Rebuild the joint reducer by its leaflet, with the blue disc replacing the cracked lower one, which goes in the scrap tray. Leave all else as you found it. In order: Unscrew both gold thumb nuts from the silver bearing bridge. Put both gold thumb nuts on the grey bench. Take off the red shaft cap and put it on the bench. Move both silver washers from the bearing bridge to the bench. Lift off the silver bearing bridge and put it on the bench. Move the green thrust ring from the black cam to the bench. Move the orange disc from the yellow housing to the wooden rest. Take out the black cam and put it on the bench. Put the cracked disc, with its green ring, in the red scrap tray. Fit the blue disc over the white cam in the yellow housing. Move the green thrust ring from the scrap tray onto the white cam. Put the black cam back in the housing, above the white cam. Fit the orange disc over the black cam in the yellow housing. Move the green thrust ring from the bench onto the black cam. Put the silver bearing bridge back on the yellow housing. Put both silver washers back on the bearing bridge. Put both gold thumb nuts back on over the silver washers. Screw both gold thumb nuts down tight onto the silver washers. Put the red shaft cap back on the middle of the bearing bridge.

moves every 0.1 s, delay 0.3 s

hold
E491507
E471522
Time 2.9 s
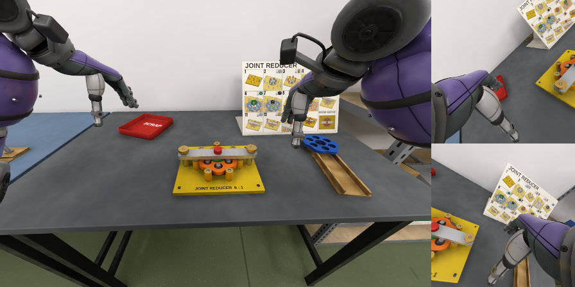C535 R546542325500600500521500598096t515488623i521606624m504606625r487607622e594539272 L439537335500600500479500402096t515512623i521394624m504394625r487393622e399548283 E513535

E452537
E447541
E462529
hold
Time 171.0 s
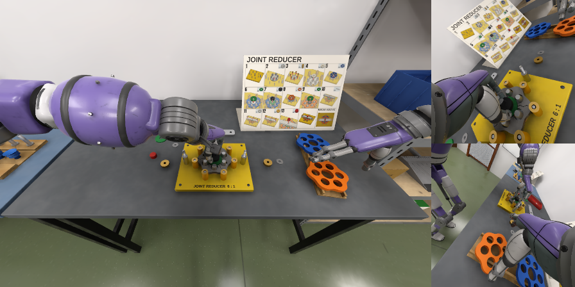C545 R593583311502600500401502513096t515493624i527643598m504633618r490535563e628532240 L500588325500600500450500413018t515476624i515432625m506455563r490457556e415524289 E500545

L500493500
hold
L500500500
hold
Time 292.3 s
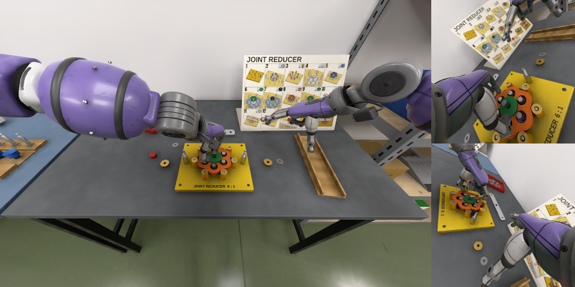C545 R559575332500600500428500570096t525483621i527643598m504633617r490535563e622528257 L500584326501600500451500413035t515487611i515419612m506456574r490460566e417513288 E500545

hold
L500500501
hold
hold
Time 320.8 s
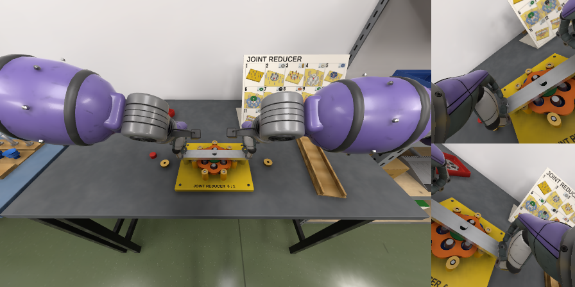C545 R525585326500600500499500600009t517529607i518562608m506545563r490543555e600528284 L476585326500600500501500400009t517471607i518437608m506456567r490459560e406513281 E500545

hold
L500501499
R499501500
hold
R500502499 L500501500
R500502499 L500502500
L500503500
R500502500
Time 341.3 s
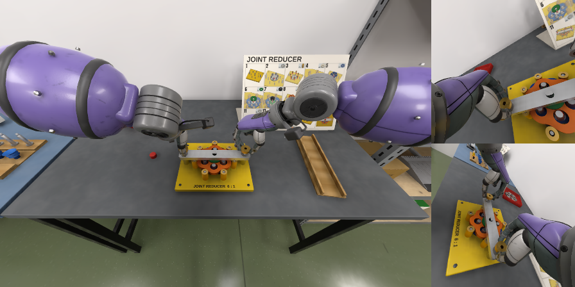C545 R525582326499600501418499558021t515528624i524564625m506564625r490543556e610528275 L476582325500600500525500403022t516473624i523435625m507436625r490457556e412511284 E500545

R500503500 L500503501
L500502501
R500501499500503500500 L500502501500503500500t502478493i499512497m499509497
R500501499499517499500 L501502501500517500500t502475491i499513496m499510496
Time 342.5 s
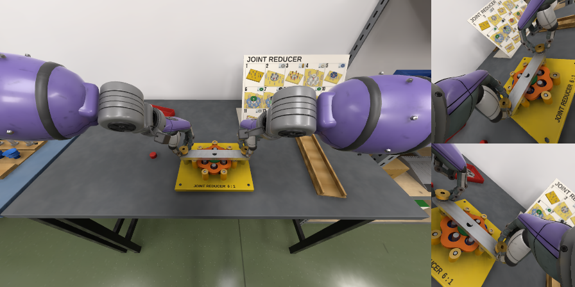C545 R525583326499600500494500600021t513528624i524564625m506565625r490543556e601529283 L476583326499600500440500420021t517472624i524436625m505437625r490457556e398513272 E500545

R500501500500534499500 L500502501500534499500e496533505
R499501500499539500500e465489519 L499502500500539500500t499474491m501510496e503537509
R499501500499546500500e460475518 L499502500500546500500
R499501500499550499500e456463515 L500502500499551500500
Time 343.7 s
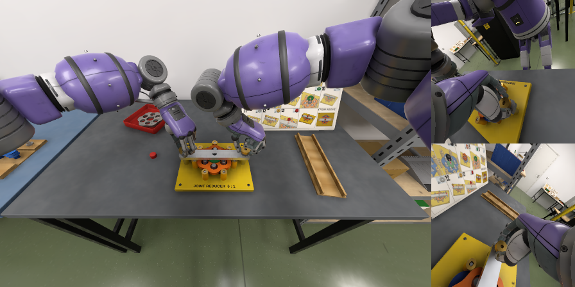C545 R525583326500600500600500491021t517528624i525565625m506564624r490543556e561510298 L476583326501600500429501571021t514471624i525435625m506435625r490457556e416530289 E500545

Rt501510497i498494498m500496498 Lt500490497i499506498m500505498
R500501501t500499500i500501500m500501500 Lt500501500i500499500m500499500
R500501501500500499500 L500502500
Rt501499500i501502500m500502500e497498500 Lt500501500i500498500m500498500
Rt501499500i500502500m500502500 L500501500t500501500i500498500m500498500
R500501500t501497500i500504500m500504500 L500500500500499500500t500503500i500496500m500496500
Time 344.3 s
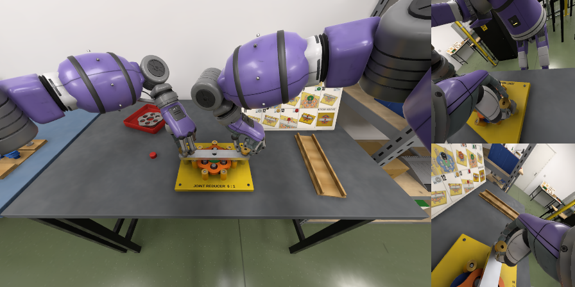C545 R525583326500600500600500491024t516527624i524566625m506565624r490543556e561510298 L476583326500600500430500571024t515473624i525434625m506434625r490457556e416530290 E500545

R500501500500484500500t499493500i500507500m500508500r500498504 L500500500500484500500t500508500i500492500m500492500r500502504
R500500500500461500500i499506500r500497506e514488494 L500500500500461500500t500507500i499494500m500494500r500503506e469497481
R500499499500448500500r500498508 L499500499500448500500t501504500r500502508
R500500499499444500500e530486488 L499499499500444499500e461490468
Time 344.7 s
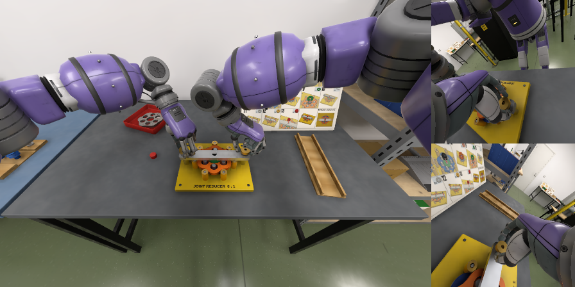C545 R525584326501600500600499500032t517523624i525570625m506570625r490542556e561509297 L476584326500600500423500564032t514477624i525430625m506430625r490458557e414531288 E500545

R500500500499449500500r500500504 L500498500501448499500r500500504
R501500500500454500500 L500499500501453499500e478481477
R501500500500458501500 L500500499500458499500
R501500500500462501500r500500501e533498484 L500500499500461499500r500500501
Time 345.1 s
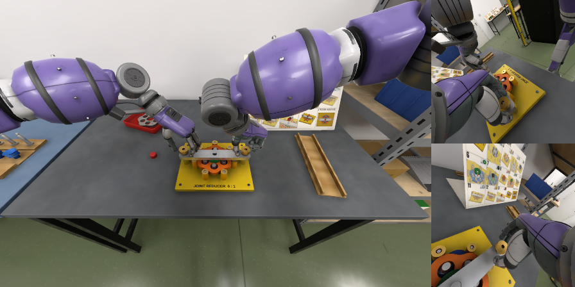C545 R525584326501600500577499564040t516519624i524574625m506575625r490540564e572504293 L476584326499600500400499502040t515481624i524426625m506426625r490460564e399526277 E500545

R500500500500464501500e534505484 L501500500500463499500e499480495
R500500500499465500500e537513484 L501499500500464499500
R501501500499463500500 L501500500500463500500
R501501500500460501500 L500500500500460500500
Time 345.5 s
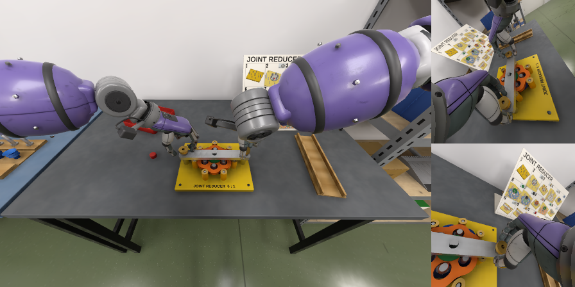C545 R525584326501600500526499597041t516519624i524574625m506575625r490540566e587503287 L476584325499600500418499443040t515481624i524426625m506426625r490460566e396518272 E500545

R500500500500460501500e526503480 L500499501501458500500e515498515
R501500500499463500500 L500499501501461500500
R501500501499464500500 L500500501501463500500
R501499501499465501500e505499494 L500500501500465500500e526497521
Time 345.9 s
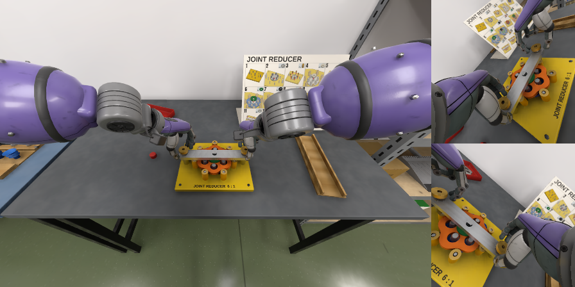C545 R525584326501600500470500595041t516519624i524574625m506575625r490540566e600507279 L476584325500600499461500408040t515481624i524426625m506426625r490460566e399516275 E500545

R501499501500467501500e505505497 L500500501499466501500
R500499502500469501500e509523500 L500500500499467501500
R500501501500469500500e509535503 L500501499500468501500
R501501500500466500500e505541507 L500500500500466501500
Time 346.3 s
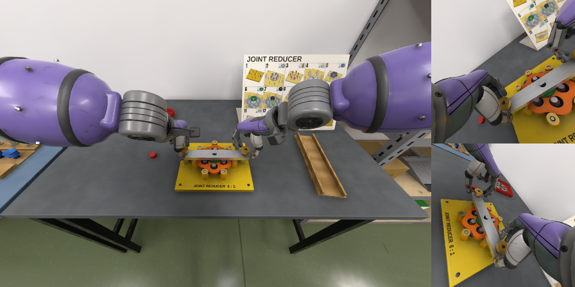C545 R525584326501600499426501567041t516519624i524574625m506575625r490540566e604507276 L476584326501600501513501401040t515481624i524426625m506426625r490460566e409515283 E500545

R500500500500459500500e496544512 L500500500499459500500
R500500500499452500500 L501501500499453500500e540498517
R500501500499448500500 L501501500499449500500e544485513
R499500500500445501500 L500500500499445501500e545476508
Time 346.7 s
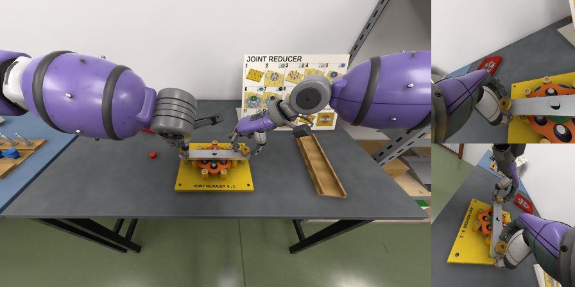C545 R525583326501600500403501524041t516519624i524574625m506575625r490540566e605524279 L476583326500600501560500420040t515481624i524426625m506426625r490460566e421515291 E500545

R499500500500443500500 L500499500500443501500e541481505
R499501500500448499500 L501500500500449500500e532489503
R499500501500469499500 L500499500500470500500
R499500501500489499500
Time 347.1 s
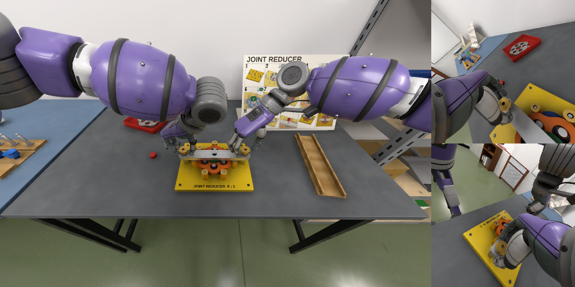C545 R525584326500600500414500449041t516519624i524574625m506575625r490540566e591530290 L476584326500600500599500485040t515481624i524426625m506426625r490460566e439509295 E500545

hold
L501500500500500500500
hold
R500500500
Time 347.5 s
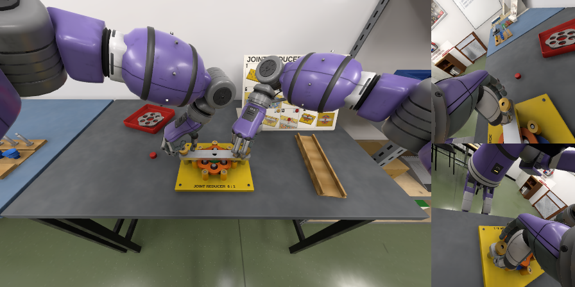C545 R525584326499600499439499421041t516519624i524574625m506575625r490540566e584530294 L476584326500600500598500522040t515481624i524426625m506426625r490460566e443508296 E500545

hold
hold
hold
Rt499505500i500495500m501495500 L499500500t500495500i500506500m500506500
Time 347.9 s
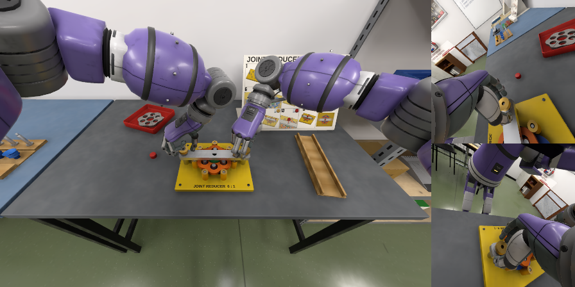C545 R525584326500600500439500421041t516519624i524574625m506575625r490540566e584530294 L476584326500600500598500522040t515481624i524426625m506426625r490460566e444508296 E500545

R501500501t499511500i500489500m501490500 Lt500489500i500511500m500511500
Rt500511500m500489500 L499499500t500495500i500505500m500505500
R500500500500499500500t501506499i500498499m500498499 Lt501486497i499506499m500506498r500500499
Rt502523492i498490496m499491496r500500498 Lt503467487i498513495m499513493r500500497
R500500500500504500500t505542479i497479492m499481491r500500497 L500500500500504500500t507450472i497524490m499523488
R499500500500523500500t508550469i496473488m499475487 L499500500500523500500t508449469i497525489m499523488r500500497e495490496
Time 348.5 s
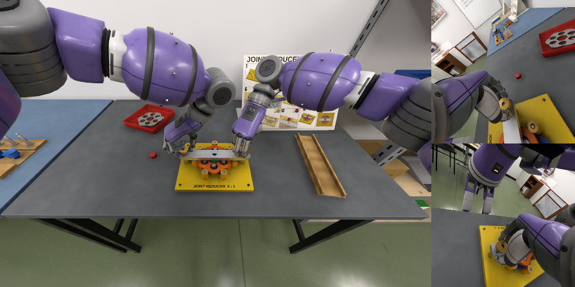C545 R525584326500600500439500421024t515527624i524566626m506566625r490540566e584530294 L476584326500600500598500522026t515475624i524434625m506434625r490460566e443508295 E500545

R499499499501544500500t508548470m499476488r500500497 L499499499500544500500t508449468i496526488m499525487r500500497
R499499499501554500500t506545475i498474490m501479490r500500497 L498499500500554500500t508450469i495526489
R499499500500555501500t502547472i504470488m504480490e539491471 L498499501500556500500t507453473i493522491m497524489r500500497e473486488
R499499500500551501500t500549469i504469487m502479489r500500497 L499499501500552500500t507458478i492516494m497520491r500500497
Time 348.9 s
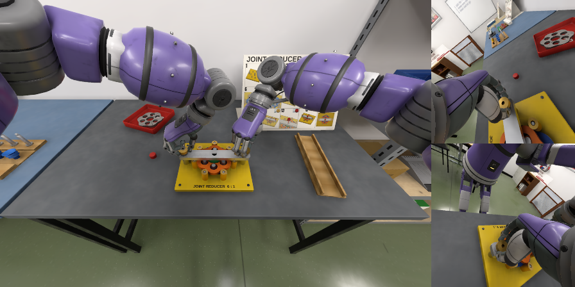C545 R525584326501600500423501436019t517530623i518567624m502563623r490540563e592530290 L476584325500600500600500499020t515471623i526437624m508435624r490460563e441504294 E500545

R500499499500547500500t499547472i501472489m498480490e522481478 L498499500500547500500t507464483i494513495m499516493e461502487
R500500499501544500500t499542478i498478492m498482492r500501497 L498499500500544500500t503471489i496511496m503510496r500499497
R498499500501540501500t500535483i496483494m505489495 L499500500500540500500t501478493i497508497m501507497
R498499499500537501500t503527489i492488496m505494497r500501498 L499500500500538500500t498482495i498508498m501505498e460514484
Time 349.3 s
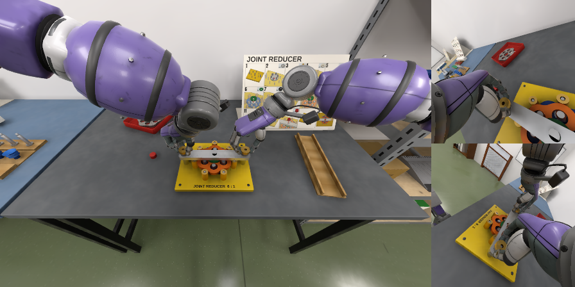C545 R525584326501600500402501518017t516531623i525565625m500560623r490540559e605525279 L476584326500600500564500423019t517471624i525437625m505437624r490460559e427501289 E500545

R498500500500537500500t505519494i495491497m504494498r500501498e499494500 L499500501500539499500t498483495r500499499
R497500501500541499500t506514496i496492498m503494498 L499500501500542499500t498479493i498511497m500509497r500498499
R498500501500543499500t507513496m502495498r500501499 L499500500501543499500t500471489i497514495m500512495
R498499501501541500500t508516495i497491497m500494498r500501500 L499500500500541499500t500469487i497515494m500513494e476503480
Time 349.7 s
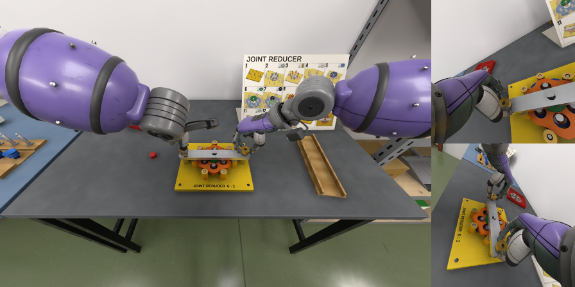C545 R525584326500600499422501563018t509531623i526565625m504564624r490541557e608519276 L476584325499600499519500402021t518471624i524435625m505436624r490459557e411506282 E500545

R498499501501541500500t509522493i497488496m500492497 L499500500500540500500t501467486i497516494m500514494
R498499501501539499500t510531488i497483494m500488495 L499500500500539500500i497517493m500515493
R498499501501536499500t511536484i497481493m500486494 L499499501500536499500t501466485i497518494m500516493
R498499501500533499500 L499499501500532499500t501467485m501516493e494512498
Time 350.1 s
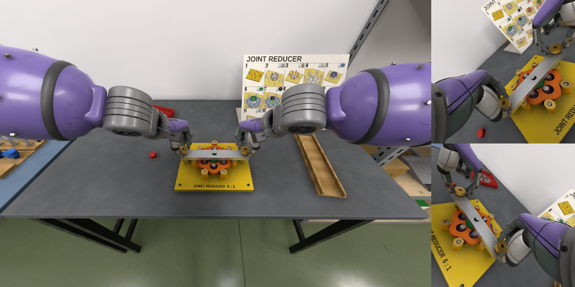C545 R525584326500600499472500596020t509529623i524565625m506564624r490543556e602520281 L476584325499600500459499409020t517471624i524435625m505436624r490457556e401507274 E500545

R498499501500532499500t512535484e471497519 L499500501500531499500e491528501
R498499501500534499500t513534485i497482493m499488494 L499500501500534500500t500468486i497517494m501515493e492538504
R498499501500538499500t513532486i497483494m499488495 L500500501500539500500t500470487i497516494m500514494
R499499501500542499500t513530488i498484494m500490496e461493518 L500500500500543499500t499472489i497515495m500513495e507540514
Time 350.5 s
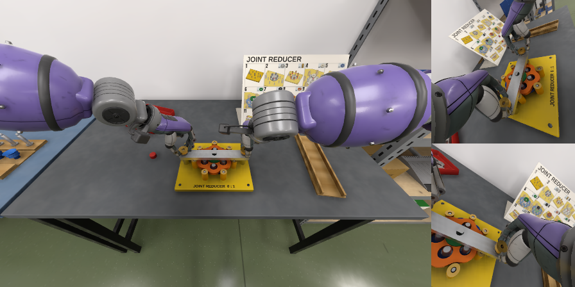C545 R525584326499600500529500596019t509530623i524565625m506563624r490543556e591520289 L476584326499600500416500445020t517471624i524435625m506436625r490457556e398512272 E500545

R499500502500548499500t512529489i498484495m500491497e454478515 L500500500500548499500t499473490e505526508
R499500502500552499500t510528489e450468510 L499500501500552500500t499474490i498514496m500512495
R499500502500555499500t510527490m500492497e450470506 L501500501499555501500m500514494
R499499503500556499500t510526490i497484494e460486505 L501500501499555501500t502476491i498513496m500514494
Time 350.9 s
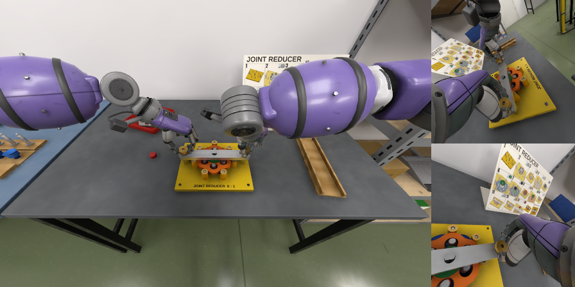C545 R525584326499600500573501568019t512530623i524565625m506563624r490543556e576516296 L476584325500600500400500495021t516471624i524435625m506435625r490457556e400527278 E500545

R499499503500538499500t510525491i497485495m500493498 L501500500500538500500t502477492i497512496e531507520
R500500503500517499500m500493497 L501500500500517501500t503477492i497511496m500513495
Rt510526490 Lm500511495
Ri498483494m501492496 L500500500501500501500
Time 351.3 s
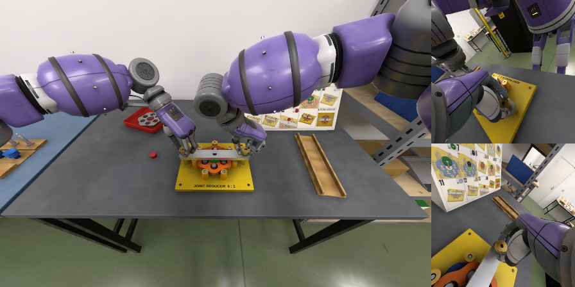C545 R525584326500600500600500498020t512530623i524566625m505563624r490543556e561509298 L476584326501600500425501566021t514471624i524436625m506435625r490457556e415530289 E500545

Rt510529488i498482493m501491496 Lt503473490m500512495
Rt508526490i498484494 Lt503476492i499510497m500511496
Rt503511497i499493498m500496499 Lt501490498i499504499m500505499
Rt499500500i499500500m499500500 Lt500501500i500499500m500499500
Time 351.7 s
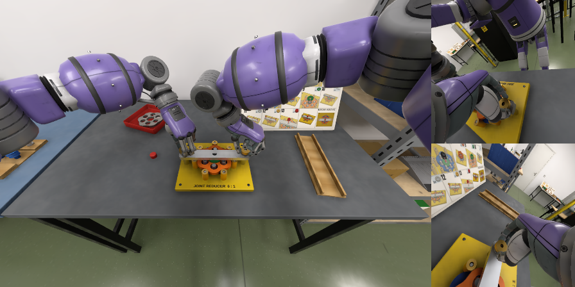C545 R525584326500600500600500491020t513530623i524566625m506563624r490543556e560510298 L476584325501600500430501571021t514472624i523436625m506435625r490457556e416530290 E500545

Rt500499500i499501500m499501500 Lt500501500
R501500503t501499500i500502500m500502500 L500501501t500501500i500498500m500498500
Rt502499500i500503500m500502500 Lt500501500i500498500m500498500
Rt502496500i500505500m500504500 Lt500504500i500495500m500496500
Rt502492500i500506500m501509500r500498505 Lt501507500i500491500m500492500r500502505
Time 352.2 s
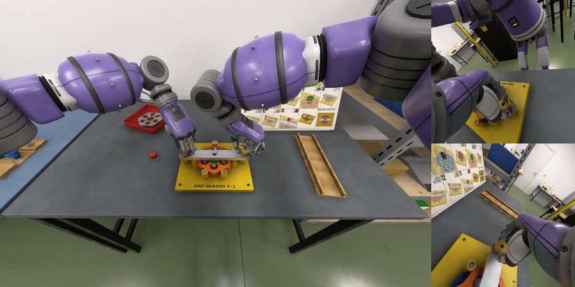C545 R525584326500600501600500491024t512527624i523568625m505565624r490543556e560510298 L476584325501600500430500571025t514474624i523435625m506433625r490457556e416530290 E500545

Rt503491500m501509500r500497506 Lt501506500i500493500m500494500r500503506
Rt501495500m501505500r500498507 Lr500502508
Rt501499501m501501501r500500505 Lr500501506
Rr500500504
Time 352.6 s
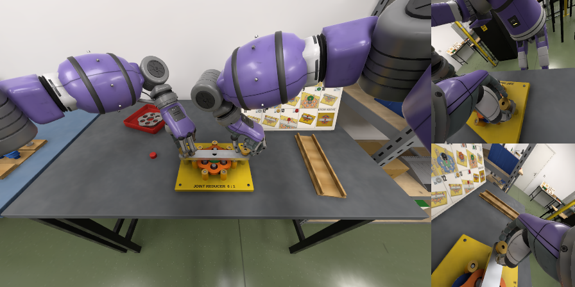C545 R525584326501600500600499491036t514521624i523573625m505572624r490541559e560510298 L476584325500600500430500571037t514479624i524428625m506427625r490458558e416530289 E500545

R500500500500498500500 L500500500500499500500r500500502
R500500500500481500500t500501500 L500500500500481500500
R500500500499460500500e516486493 L500500500500459500500
R500499500499447500500 L499499500500447500500
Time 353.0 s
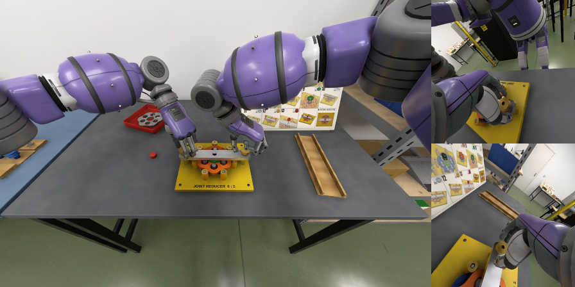C545 R525584326501600500600499492041t515519625i523574625m507575625r490540566e560510298 L476584325500600500429500571041t515481624i524426625m506426625r490460565e416530289 E500545

R500499499500445500500e530486488 L499499500500445500500e463489470
R500500500500449501500 L500500500500448499500
R500500500500455500500 L501500499501453499500e478479477
R500499500500459500500e533494485 L500500499501458499500
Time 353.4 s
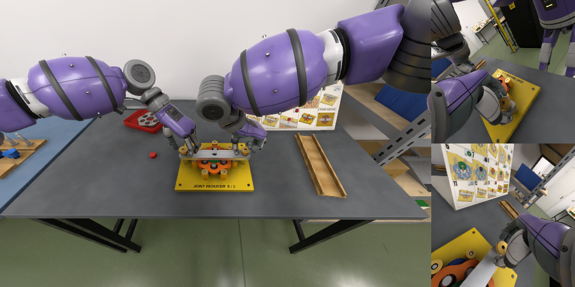C545 R525584326501600500587499548040t515519625i523574625m507575625r490540566e569504294 L476584326499600500402499521041t515481624i524426625m506426625r490460566e402528279 E500545

R501500499500460500500 L500499499500460499500
R501500499500463501500e538510484 L501500499500463499500e497493493
R501500500499463501500 L501501500500462500500
R501500501499461501500 L500500500500460500500
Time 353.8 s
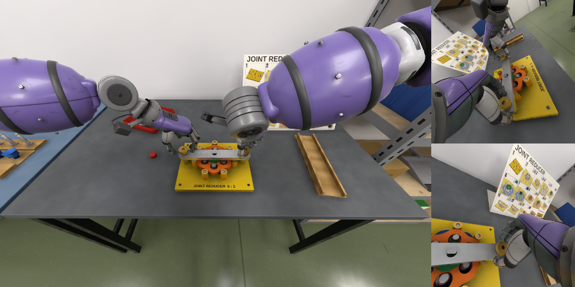C545 R525583326501600500538499593040t515519625i523574625m507575625r490540566e583502288 L476584326499600500411499454041t515481624i524426625m506426625r490460566e396520272 E500545

R500500501500458500500 L500499500500457500500
R500500500500460501500 L501499501501459500500
R501501500499464501500e515499486 L501499502501463500500
R501501501499466501500 L500500501500465500500
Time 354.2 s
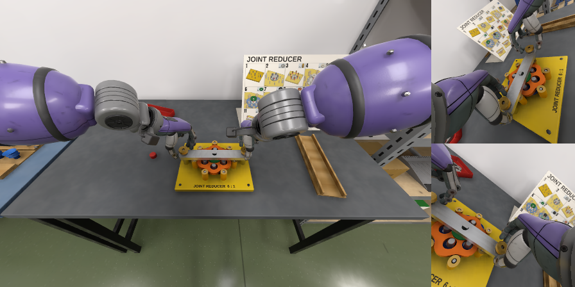C545 R525584326501600500480500598040t515519625i523574625m507575625r490540566e598507281 L476584325500600499451499413041t515481624i524426625m506426625r490460566e397520274 E500545

R500500502500467500500 L499500500500466500500
R500499502500469500500e507511498 L500501500500468501500
R500500502500470501500e510528501 L500501500499469501500
R501501501500469501500e509535503 L500501500499469501500
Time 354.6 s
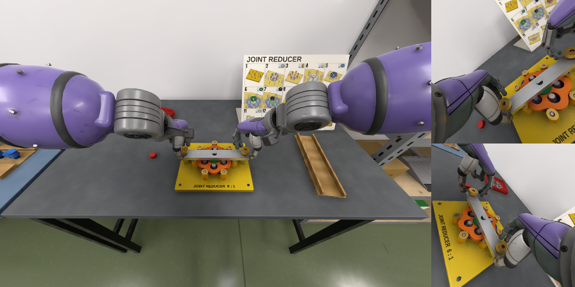C545 R525584326501600500432501573040t515519625i523574625m507575625r490540566e602506277 L476584326501600500504500400041t515481624i524426625m506426625r490460566e406520282 E500545

R501500500500465500500e505541507 L500500500500465500500e529499518
R500500500500458500500e495544513 L500500500499458500500e536494519
R501501500499452500500e495525508 L500501500499453501500e542482516
R500501500500447500500e472521525 L500501500499448501500e549472512
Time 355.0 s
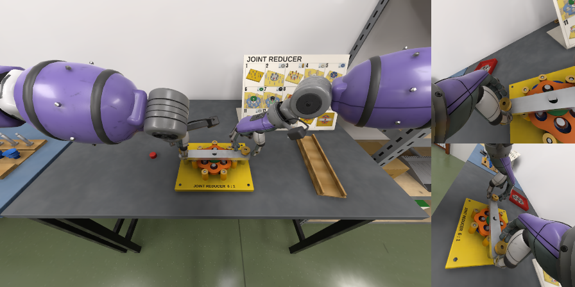C545 R525584326501600500407501536040t515519625i523574625m507575625r490540566e605519278 L476583326501600500548500412041t515481624i524426625m506426625r490460566e417520289 E500545

R499501500500445500500 L499500500499446501500e546473508
R498500500499443500500 L500498500500443500500e542478505
R499500501500450499500 L500499500500450500500e533484502
R499500500500471499500 L500499500500471500500
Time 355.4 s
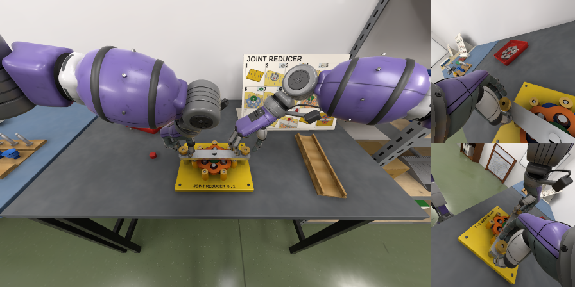C545 R525584326500600500406500466040t515519624i523574625m507575625r490540566e595530287 L475584325500600500594500465041t515481624i524426625m506426625r490460566e435511295 E500545

R500500500
hold
hold
Rt500504500i500497500m500496500 Lt500496500i500503500m500504500
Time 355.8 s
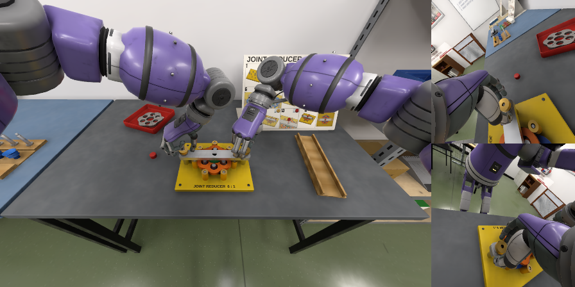C545 R525584326499600499439499421040t515519624i523574625m507575625r490540566e584531294 L476584325500600500598500522041t515481624i524426625m506426625r490460566e443507295 E500545

Rt500510500i500491500m500490500 L501500501t500490500i500509500m500509500
Rt500511500i500489500m500489500 Lt500489500i500511500m500511500
Rt501514497i500494499m499493498r500500499 Lt501486497i499506499m500506498r500500499
Rt503533487i498486495m499485493r500500497 Lt504468487i498514495m499514493r500500497
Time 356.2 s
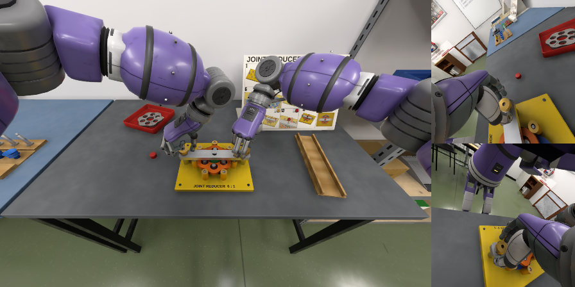C545 R525584326500600500439500421037t515521625i523573625m507573625r490540566e584531294 L476584325500600500598500522037t515479624i524427625m506428625r490460566e443507295 E500545

R500500500500503500500t507549472i497477490m498477487 L499501500500504500500t507452472i497522490m499522487
R500499499501522500500t507549469i497475489m499475486r500500497 L499500500500523500500t508450469i497525489m499524487r500500497
R499499499501543499500t507550468i496472488m501475487r500500497e536496479 L498499500500543500500t508450468i497527489m499526487r500500497e487486493
R499499498500554500500t506547470m505480490 L498499500500553500500t507450469i497526489
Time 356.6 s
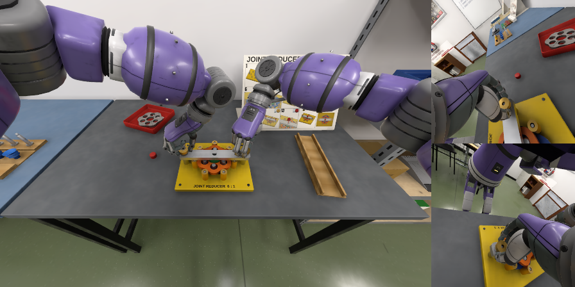C545 R525584326500600500439500421021t516529624i523566625m506566625r490540564e584531294 L476584326500600500598500521021t515471624i523435624m506435624r490460564e443507295 E500545

R499499497500556501500t507543475i492475490m502482492r500500497e540491470 L498499500500556500500t506453472i499526490m500524489r500500497e473486488
R499499497500552501500t510537481i489482493m503485493r500501497 L499500500501552500500t501456476i504524491m501519491r500499497
R497498498501547501500t514528488i490484494m506491496e522480478 L499500500501547500500t496461480i504522492m502516493e462502488
R497499499501545501500t512521493i493484495m505493498r500501497 L498500500500545500500t492467485i499516495m503514494r500499498
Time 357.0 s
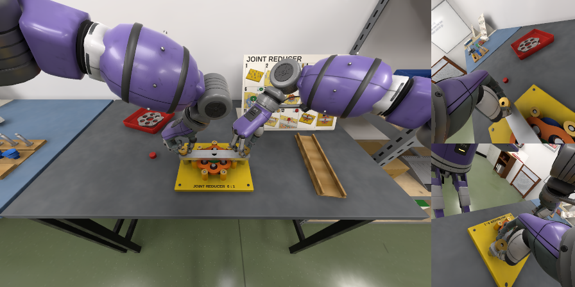C545 R525584327502600500404502472012t508534622i532562624m501559622r490540561e600528284 L476584326500600500592499460019t521470624i516434624m504437624r490460561e435501291 E500545

R498499496500541501500t512513496i496488496m502499500 L498499500500542500500t490473488i498511496m501512495r500499498
R498499495500537501500t512507498i498493498m500503501r500501498 L498500499500538500500t490477491i498506498m500509496e461514484
R497499495500538500500t511505499i499495499m500504501e502497498 L497500500500538500500t490482493i498504498m501507497r500499499
R496499495500540500500t509507499i499491498r500502499e497503504 L496500500500540499500t493484495i498503499m500508497
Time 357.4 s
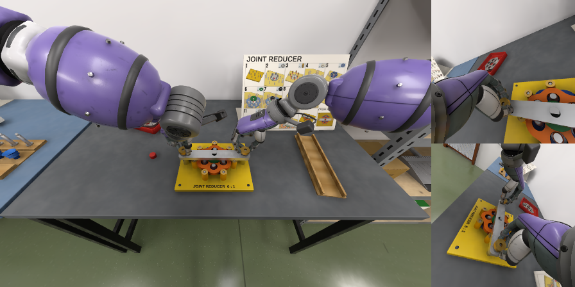C545 R526584327501600500408501540015t509533623i524566625m506560623r490541557e607521276 L476584326500600500545500410018t521470624i525438624m505436624r490459557e420502286 E500545

R496499497500541501500t510515496i498486496m500497499r500501501e491503510 L496500501501541499500t496479493i498505498m500511496
R495499498501541501500t510527489i498480493m500490496e485500516 L496500501501541500500t499470488i498511497m500517494
R495499499501540500500t510533485i498478492m500487494 L496500501500539500500t501464484i498513495m499519492
R495499499501539500500m500489495e474497523 L496500502500539500500t501462482i498516494m499522490e491499490
